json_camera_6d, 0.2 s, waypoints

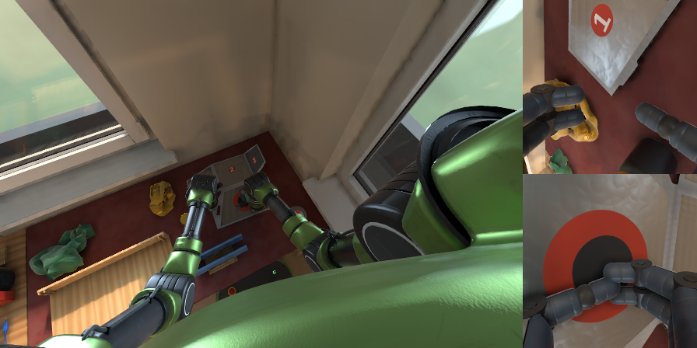R -72 116 1027, -39 7 92, -42 -90 -11, 0, tips 0 0 126, 12 4 128, -12 5 129. L -274 100 977, -53 3 85, 54 78 31, 44, tips 0 31 130, 12 -30 130, -12 -30 131. Base. Camera 969, 0 -46 -89
{"right": {"position": [-0.072, 0.116, 1.027], "rotation": [-0.819, 0.430, -0.379, -0.423, -0.900, -0.106], "gripper": 0.000, "thumb": [0.000, 0.000, 0.126], "index": [0.012, 0.004, 0.128], "middle": [-0.012, 0.005, 0.129]}, "left": {"position": [-0.274, 0.100, 0.977], "rotation": [0.650, -0.627, 0.430, 0.544, 0.779, 0.312], "gripper": 0.044, "thumb": [0.000, 0.031, 0.130], "index": [0.012, -0.030, 0.130], "middle": [-0.012, -0.030, 0.131]}, "base": [0.000, 0.000, 0.000]}

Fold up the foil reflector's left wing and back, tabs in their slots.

{"right": {"position": [-0.070, 0.123, 1.041], "rotation": [-0.818, 0.430, -0.381, -0.421, -0.900, -0.113], "gripper": 0.000, "thumb": [0.000, 0.010, 0.119], "index": [0.012, -0.005, 0.123], "middle": [-0.012, -0.007, 0.123]}, "left": {"position": [-0.274, 0.100, 0.978], "rotation": [0.650, -0.625, 0.431, 0.544, 0.780, 0.310], "gripper": 0.043, "thumb": [0.000, 0.031, 0.129], "index": [0.012, -0.030, 0.130], "middle": [-0.012, -0.030, 0.131]}, "base": [0.000, 0.000, 0.000]}
